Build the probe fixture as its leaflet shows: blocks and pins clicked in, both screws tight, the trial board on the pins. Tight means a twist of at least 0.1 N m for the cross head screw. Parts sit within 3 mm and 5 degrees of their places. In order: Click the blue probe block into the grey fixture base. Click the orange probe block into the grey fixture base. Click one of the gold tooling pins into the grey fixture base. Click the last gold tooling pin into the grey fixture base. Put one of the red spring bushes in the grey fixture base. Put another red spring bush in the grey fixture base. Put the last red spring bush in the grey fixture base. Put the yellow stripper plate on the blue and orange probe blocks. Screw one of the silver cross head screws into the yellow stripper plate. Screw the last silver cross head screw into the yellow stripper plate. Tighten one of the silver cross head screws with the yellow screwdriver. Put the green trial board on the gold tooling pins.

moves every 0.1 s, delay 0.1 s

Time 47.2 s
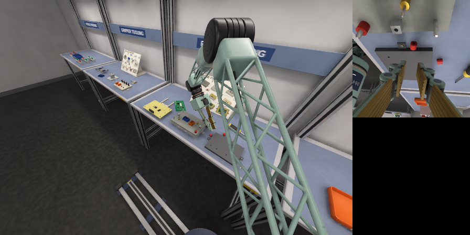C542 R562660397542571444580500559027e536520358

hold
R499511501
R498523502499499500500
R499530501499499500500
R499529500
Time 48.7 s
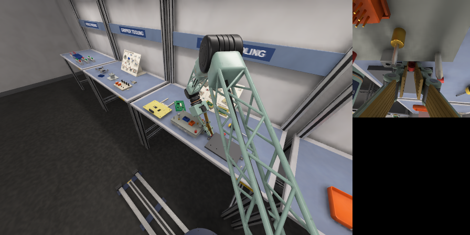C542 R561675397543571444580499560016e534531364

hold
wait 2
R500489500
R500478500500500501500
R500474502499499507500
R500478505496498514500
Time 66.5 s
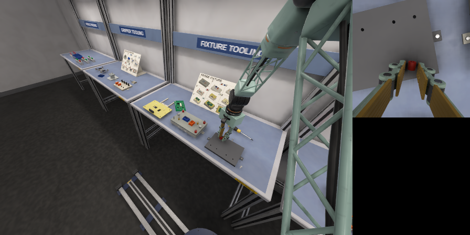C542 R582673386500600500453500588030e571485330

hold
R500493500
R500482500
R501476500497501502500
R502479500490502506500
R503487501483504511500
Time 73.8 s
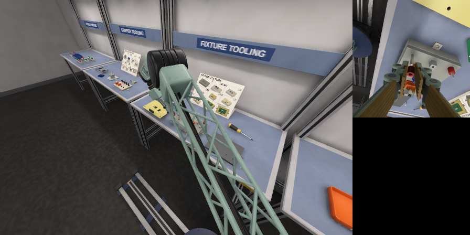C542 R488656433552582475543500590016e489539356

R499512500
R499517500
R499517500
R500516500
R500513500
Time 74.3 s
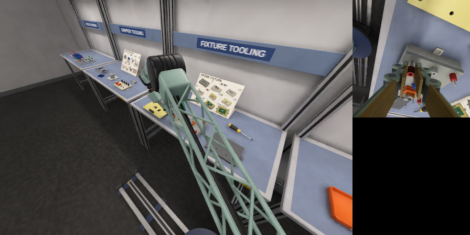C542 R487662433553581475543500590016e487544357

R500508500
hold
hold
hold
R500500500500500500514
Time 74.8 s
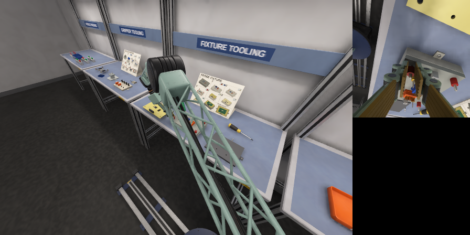C542 R487665433552582476543500590016e487545357

R500500500500500500511
hold
hold
R499494500
R499484500
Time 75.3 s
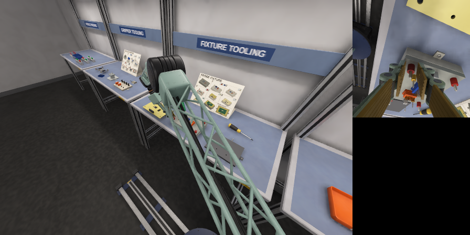C542 R487665433552582476543500590027e487545357

R492478504501501502500
R480480511504503506500
R468488519507504509500
R460496524508506512500
R455502527509507514507
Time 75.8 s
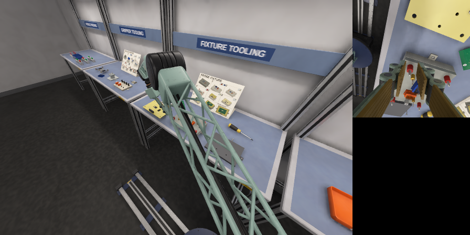C542 R478656438544587479547498588027e487541356

R453504529510507515500
R452502528510506515500
R452503529510506516500
R453504529510507516500
R454502528510507516500
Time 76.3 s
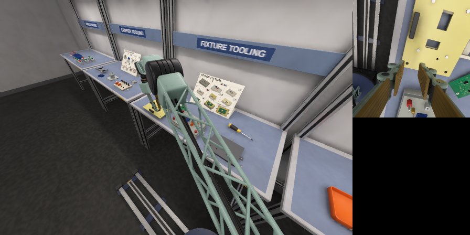C542 R454658452520597489558497582034e485548358

R458502525510506515500
R467502520508505513500
R479502514506504509500
hold
R498501502502500503500
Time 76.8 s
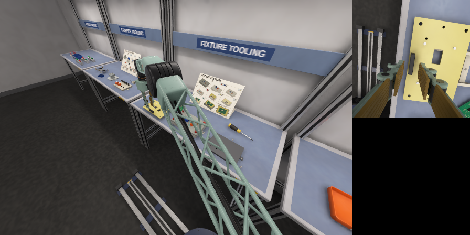C542 R437658462502600499565499576034e485551358

hold
hold
R502509500501500501500
R505518499501500502500
R505524498
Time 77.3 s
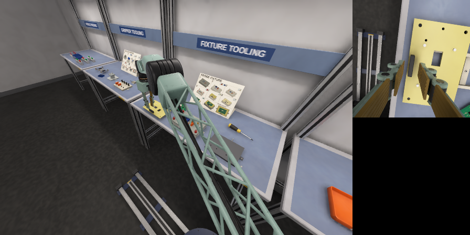C542 R438661462500600501565499576034e486548358

R503523499
R500519500
R500516500
R500508500
hold
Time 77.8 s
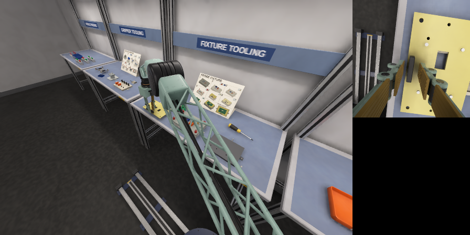C542 R439671462499600501565500576034e486550359

hold
R500500500500500500466
hold
hold
hold
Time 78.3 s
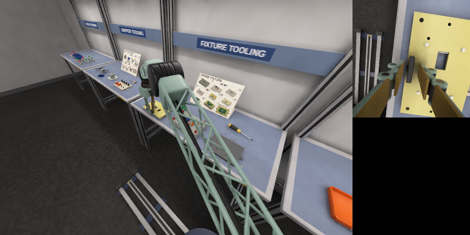C542 R439671462499600501565500576029e486550359

hold
hold
hold
hold
R500488499
R502475498
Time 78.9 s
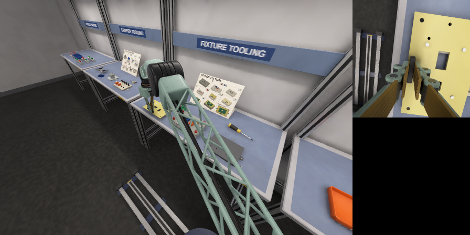C542 R439671462499600501565500576011e486550359

R510462493
R519457487
R531465479
R540478473
R545491469
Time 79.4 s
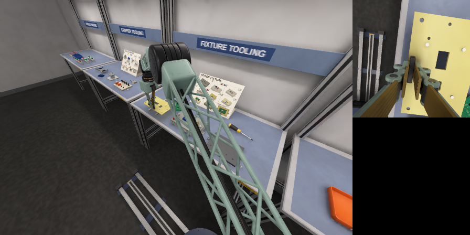C542 R446655457498600502565500576011e492532353

R546494468
R545494468498500497500
R545496468
R545495468
R546495469
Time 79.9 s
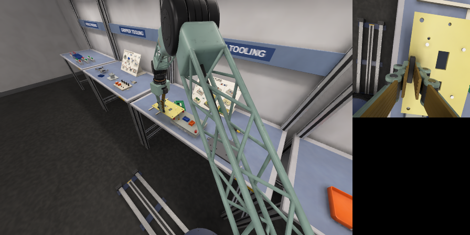C542 R469653440498600502565500576011e506508344

R545494469
R545495469
R544494470
R544495470
R544496469
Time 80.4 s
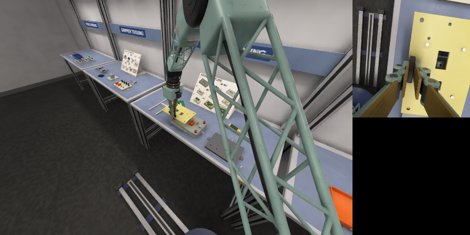C542 R493651424498600502565500576011e519492334

R542498470
R532504478
R520510486
R509509494498500497500
hold
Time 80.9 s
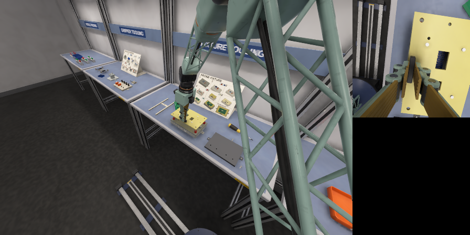C542 R511652412498600501565500576011e529484329

hold
hold
R500500501
hold
hold
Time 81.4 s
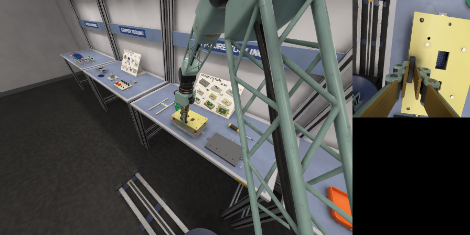C542 R511653411500600500565500576011e528485330

R500499501501500499500
hold
hold
hold
R500503499502501500500
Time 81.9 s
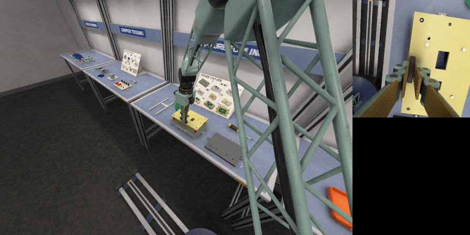C542 R511654411500600500565500576011e528486330

R499507499
R499509499502501500500
R500507500
R500506500
R500506500
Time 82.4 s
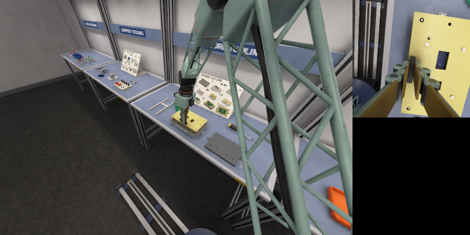C542 R511657411499600502566499576011e528486331

R500507500
R500506500
hold
R500503500
hold
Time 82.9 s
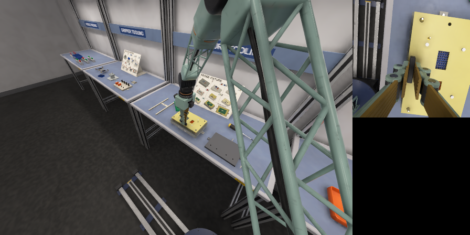C542 R511660411500600502566499575011e527488332

hold
R500504500500500500514
R500504500500500500513
hold
hold
hold
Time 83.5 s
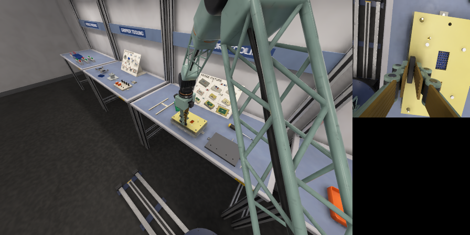C542 R511660411499600502566499575022e527488333

hold
R501494499
R503483497
R508477493500498500500
R514480487500496500500
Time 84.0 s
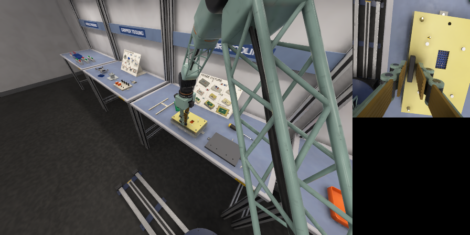C542 R512658411500600502566499575025e528486331

R521490480499493500500
R528497473499491500500
R533501468499489500500
R538502464499488500500
R540502461499487499500
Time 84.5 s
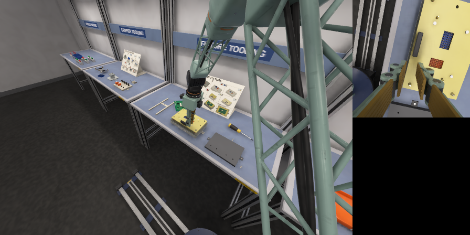C542 R523653400499600503555498583025e535478323

R541503461499487499500
R540504461498487499500
R540503462498488499500
R540503462498488499500
R540503461498487498500
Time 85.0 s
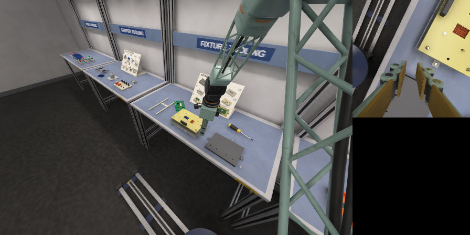C542 R544654380498600503534498594025e547471314

R541503461498487498500
R540502461499487498500
R540502461499488498500
R540503461498488498500
R540504462498487498500
